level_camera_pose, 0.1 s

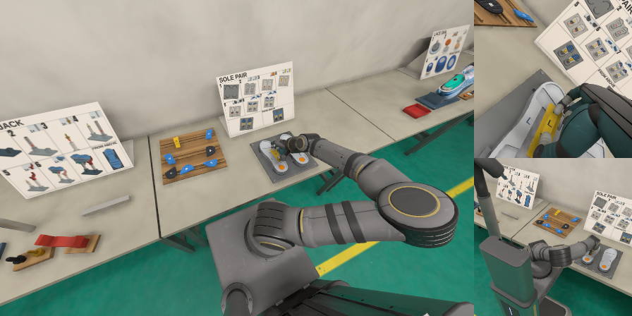R 183 597 449, -5 100 -1, -39 -1 92, 19, tips 13 17 91, 14 61 91, 6 38 53. Base. Head -23 54. Camera 642, 0 81 58, 100 0 0
R546649362495600499461499592019t500500500i500500500m500500500 B500500500 E500500

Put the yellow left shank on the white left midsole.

R546651362496600499461499592005t500503499i500495498
